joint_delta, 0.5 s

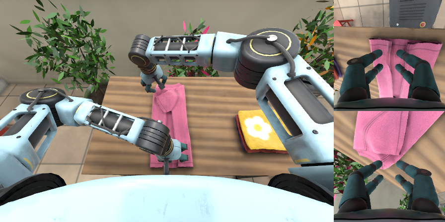R joints 94 -3 -106 69 84 -78 -50, 523 52 102, 24 -11 -96, -53 82 -23, 28, tips 19 -22 131, 19 22 131, -19 22 131, -19 -22 132. L joints 65 25 -98 135 54 -77 22, 220 -31 51, 0 -30 -96, 0 96 -30, 28, tips 18 22 131, 19 -22 131, -19 -22 131, -19 22 131. Torso joints 664. Base. Head 0 60. Camera 120 1 567, 49 0 -87, 0 -100 0

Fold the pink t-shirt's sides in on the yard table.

R513607530579537496309500t500500500i500501500m500500500r500500500 L537465519471576442498499t500500500i500500500m500499500r500500500 T501 B500500500 E500500
